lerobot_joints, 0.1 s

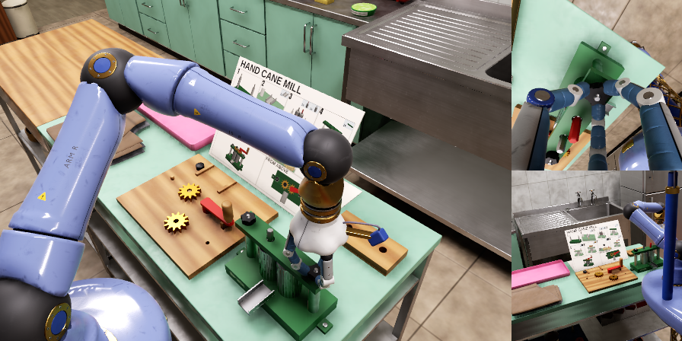R joints -35 57 -85 110 60 76 110, 454 -150 135, 0 0 -100, -100 0 0, 18, tips 0 -17 146, 17 7 146, -13 10 146. Torso joints 585. Base. Camera 116 -414 720, 49 59 -64, 74 -67 -5
{"j1.pos": -35.5, "j2.pos": 57.1, "j3.pos": -85.4, "j4.pos": 110.2, "j5.pos": 59.9, "j6.pos": 75.6, "j7.pos": 110.5, "grip.pos": 13, "thumb_x.pos": 0.0, "thumb_y.pos": -17.2, "thumb_z.pos": 145.7, "index_x.pos": 16.6, "index_y.pos": 7.0, "index_z.pos": 145.8, "middle_x.pos": -12.9, "middle_y.pos": 10.2, "middle_z.pos": 145.9, "t1.pos": 584.7, "forward.pos": 0.0, "left.pos": 0.0, "turn_left.pos": 0.0}

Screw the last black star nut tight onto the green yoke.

{"j1.pos": -35.4, "j2.pos": 57.8, "j3.pos": -86.0, "j4.pos": 110.1, "j5.pos": 60.5, "j6.pos": 76.4, "j7.pos": 115.8, "grip.pos": 2, "thumb_x.pos": 0.0, "thumb_y.pos": 6.6, "thumb_z.pos": 131.9, "index_x.pos": -13.8, "index_y.pos": -5.6, "index_z.pos": 124.8, "middle_x.pos": 12.6, "middle_y.pos": -11.2, "middle_z.pos": 123.9, "t1.pos": 584.8, "forward.pos": 0.0, "left.pos": -0.1, "turn_left.pos": 0.0}
